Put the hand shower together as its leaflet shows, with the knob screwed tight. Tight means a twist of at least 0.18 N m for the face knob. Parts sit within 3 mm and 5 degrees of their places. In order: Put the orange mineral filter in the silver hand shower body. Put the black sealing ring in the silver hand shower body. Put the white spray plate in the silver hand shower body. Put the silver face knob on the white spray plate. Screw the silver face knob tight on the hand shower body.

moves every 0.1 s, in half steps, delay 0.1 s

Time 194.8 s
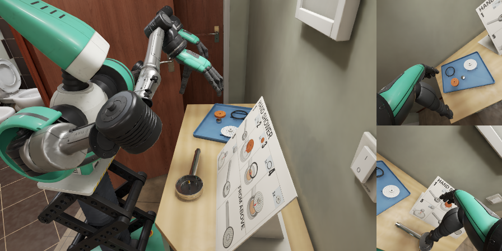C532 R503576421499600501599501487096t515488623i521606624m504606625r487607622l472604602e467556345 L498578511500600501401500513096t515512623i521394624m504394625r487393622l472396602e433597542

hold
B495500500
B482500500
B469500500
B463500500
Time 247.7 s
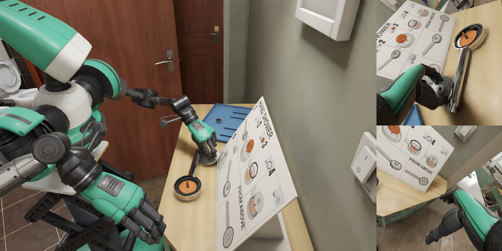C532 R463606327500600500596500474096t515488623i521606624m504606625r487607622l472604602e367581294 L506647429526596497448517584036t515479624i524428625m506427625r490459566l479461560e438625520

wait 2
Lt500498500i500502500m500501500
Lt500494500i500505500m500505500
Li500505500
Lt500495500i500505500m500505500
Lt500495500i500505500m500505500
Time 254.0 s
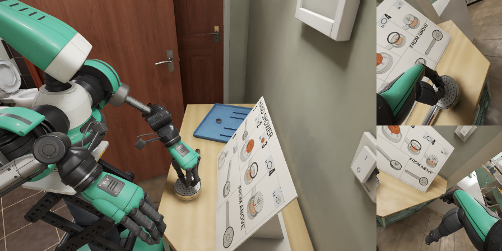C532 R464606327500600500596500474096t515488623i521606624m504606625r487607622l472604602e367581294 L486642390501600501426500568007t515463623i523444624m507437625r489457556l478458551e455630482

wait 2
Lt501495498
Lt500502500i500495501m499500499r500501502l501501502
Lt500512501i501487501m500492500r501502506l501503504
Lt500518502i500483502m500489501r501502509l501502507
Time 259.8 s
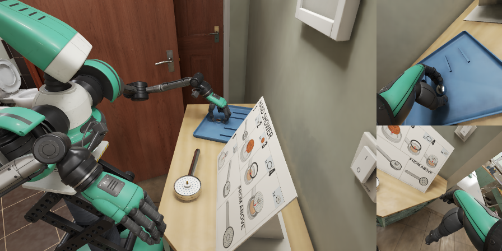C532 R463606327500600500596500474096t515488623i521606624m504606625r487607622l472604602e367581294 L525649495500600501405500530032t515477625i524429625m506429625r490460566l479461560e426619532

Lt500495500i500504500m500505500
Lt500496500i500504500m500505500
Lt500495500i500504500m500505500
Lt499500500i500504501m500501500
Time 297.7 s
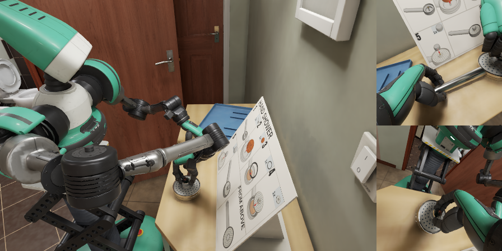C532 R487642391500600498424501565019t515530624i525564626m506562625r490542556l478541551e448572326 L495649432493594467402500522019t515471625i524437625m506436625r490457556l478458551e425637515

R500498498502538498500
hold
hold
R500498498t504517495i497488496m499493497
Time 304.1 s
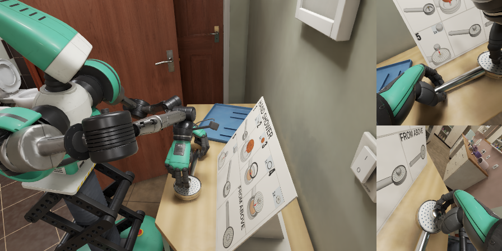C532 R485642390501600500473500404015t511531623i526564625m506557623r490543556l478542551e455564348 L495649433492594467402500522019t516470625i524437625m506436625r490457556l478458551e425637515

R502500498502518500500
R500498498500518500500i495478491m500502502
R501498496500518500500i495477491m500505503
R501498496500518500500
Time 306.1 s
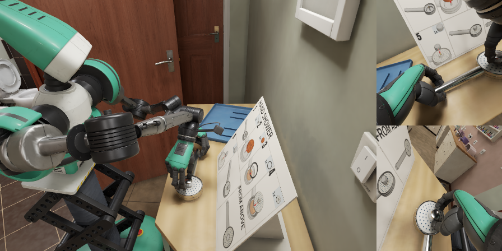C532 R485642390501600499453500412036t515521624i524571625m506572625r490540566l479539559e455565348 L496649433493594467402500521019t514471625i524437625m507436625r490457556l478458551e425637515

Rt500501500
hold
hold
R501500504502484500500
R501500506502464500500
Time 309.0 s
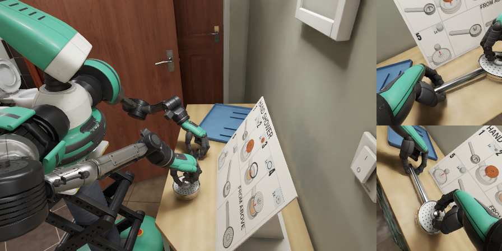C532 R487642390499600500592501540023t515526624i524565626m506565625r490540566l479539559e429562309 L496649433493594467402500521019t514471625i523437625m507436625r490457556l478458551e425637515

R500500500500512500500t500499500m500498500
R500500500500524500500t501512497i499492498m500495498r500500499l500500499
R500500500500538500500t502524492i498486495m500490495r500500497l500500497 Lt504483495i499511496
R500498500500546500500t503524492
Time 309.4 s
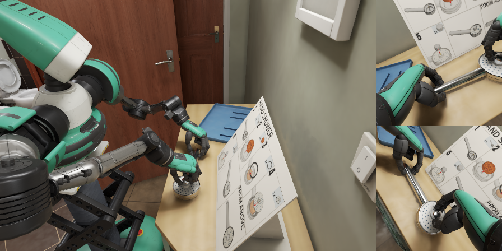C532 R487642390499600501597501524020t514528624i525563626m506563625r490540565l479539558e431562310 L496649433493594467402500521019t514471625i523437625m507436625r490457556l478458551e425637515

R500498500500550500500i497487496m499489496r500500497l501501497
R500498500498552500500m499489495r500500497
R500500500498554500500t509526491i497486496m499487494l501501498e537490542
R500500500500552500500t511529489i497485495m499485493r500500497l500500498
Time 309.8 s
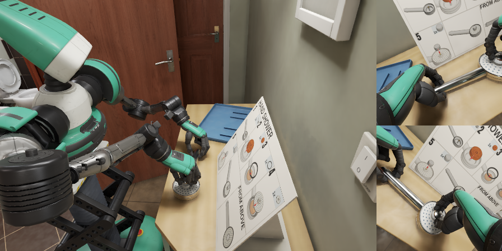C532 R487642390500600501599500487018t509529623i524561625m506563625r490540561l479540555e438562317 L496649432493594467402500521019t515471625i524437625m507436625r490457556l478458551e425637515

R500500500500540500500t513533487i497484494m499483492l500500498
R500500500500526502500t514533487r500501497l500500498
R500500498498518502500t516533487l500501498
R500498500498518500500m500485493r500501498
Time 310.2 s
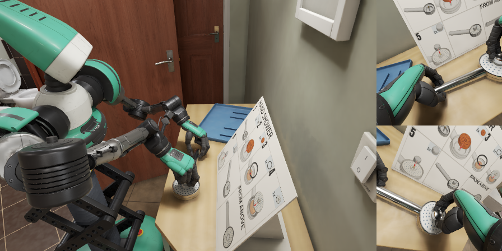C532 R487642390499600501594501466017t508529623i525560625m505561624r490541558l479540552e442561322 L496649433493594467402500521019t515471625i524437625m507436625r490457556l478458551e425637515

R500500502500518500500
R500500502500518500500t517533486i495483493m501487494r500501499l500501499
R500500500500518500500
R502500502500518500500
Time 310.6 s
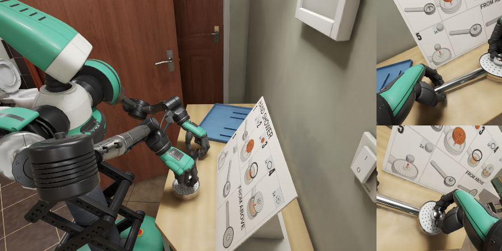C532 R486642390500600501589500454016t508530623i524561626m507560624r490542556l478542551e444562325 L496649433493594467402500521019t514470625i524437625m507436625r490457556l478458551e425637515

R500500500500494500500t518533486r499502499 L500500500
hold
Rt519533485i496481492
hold
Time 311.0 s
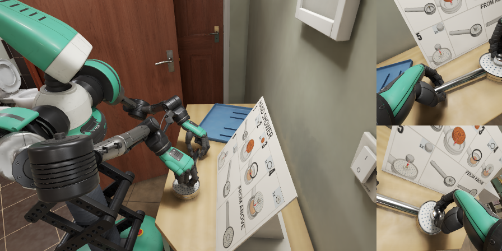C532 R486642390500600501590500457017t510529624i524562626m507560624r490543556l478542551e443562324 L496649433493594467402500521019t514470625i524437625m507436625r490457556l478458551e425637515

hold
R500500502500490500500t511519494i498489496m499493497
R500500500500480500500t501502500i500499500m500499500
R500498500500482500500t499499500i500501500m500501500
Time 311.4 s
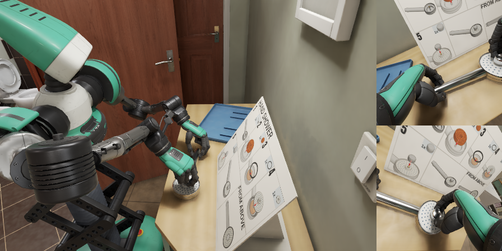C532 R486642390500600500593500464019t511528624i524563626m507561625r489543556l478542551e442562322 L496649433493594467402500521019t514471625i524437625m507436625r490457556l478458551e425637515

Rt499499500i500501500m500502500
R500498500500498500500t500499500i500502500m500502500
Rt500498500i500502500m500503500
Rt502494500i500507500m500508500r500499502l500499501
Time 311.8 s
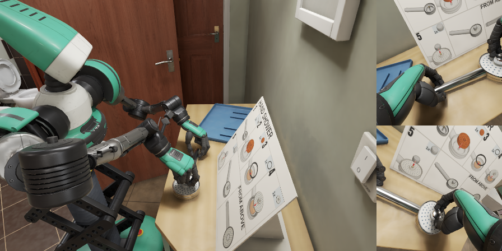C532 R486642390500600500595500468024t510526624i524566626m507563625r489543556l478542551e441561321 L496649433493594467402500521019t515471625i524437625m507436625r490457556l478458551e425637515

Rt504489500i500512499m500513500r500498506l501498505
Rt504491500r500499504l500499504
Rt503495500m500507500r501497504l501498504 Lt504485496i498510497
R500488500t501499500r501498504l501498503 Lt502493499i499505499m500502500
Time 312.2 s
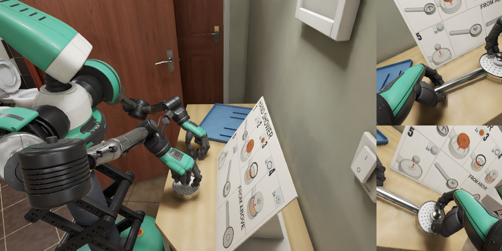C532 R486642390500600500595500467046t514516624i524577625m507576625r490541561l478540555e441561321 L496649433493594467402500521019t515471625i524437625m507436625r490457556l478458551e425637515

R500470500t501500500l501499503 Lt500501500i500499500m500499500
R496448499500496500500r500500502
R491432496500490500500r499500502l500500501 L498498500t500501500i500498500m500498500
R474428485500484500500l500500501 L498484500t500502500i500498500m500498500
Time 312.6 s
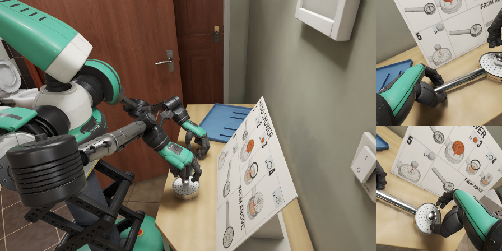C532 R486632389500600500596500471047t515516624i524578625m507578625r490539565l479539558e438558318 L496649433493594467402500521023t514473625i524435625m507435625r490457556l478458551e425637515

R459434472500482500500r500501501l500500501 L498462498t500504500i500496500m500496500
R449448466500482502500r500501501 L498436502506498499500t500509500i500491500m500491500r500502504l500502504
R447464466500486502500 L495416507517496497500t501513499i500486500m500486500r500501504l500501503
R457478471500490500500e444502461 L484406517525494495500m500490500r500502507l501502506
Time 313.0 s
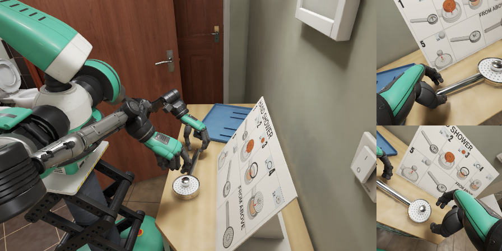C532 R476621383500600501598500483047t515516624i524578625m507578625r490540566l479539559e424556307 L495637434494596472402500520041t514481625i524425626m507425625r490458559l478460554e433634514

R471488480500494500500 L472406529531492496500r500501504l500500503e573452493
R487494491 L472434527525494497500r500499503l500500503e555454500
R496498499500500502500 L487470516r500500502l500500502e526474503
Lm499500500r500500502
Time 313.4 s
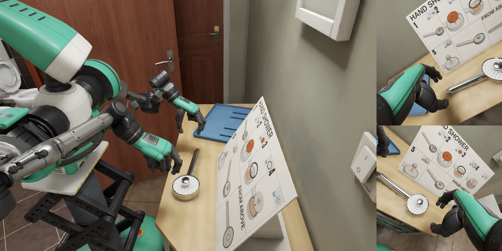C532 R472619380500600501599500485047t515516624i524578625m507578625r490540566l479539559e419556304 L491624439498599488401500516052t515487624i524420625m507420625r490459564l478460558e443627513

hold
Lr500501501l501500501
Lr500501501
hold
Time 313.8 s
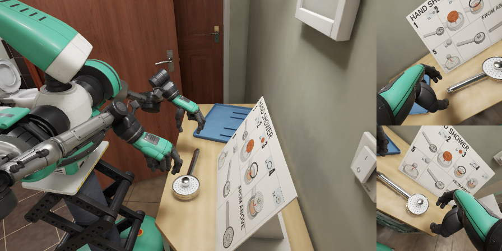C532 R472619381500600501599500485047t515516624i524578625m507578625r490540566l479539559e419556304 L491624439498599488401500516053t515487624i524420625m506420625r490460565l479460559e443627513

R500500500 Lr500500501
hold
hold
hold
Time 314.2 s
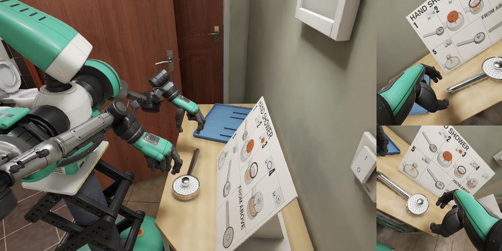C532 R472619381500600501599501485047t515516624i524578625m507578625r490540566l479539559e419556304 L491624439498599488401500516053t515487624i524420625m506420625r490460566l479460559e443627513

hold
hold
hold
hold
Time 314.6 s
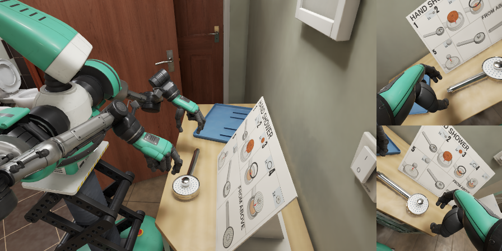C532 R472619381500600501599501485047t515516624i524578625m507578625r490540566l479539559e419556304 L491624439498599488401500516053t515487624i524420625m506420625r490460566l479460559e443627513

done
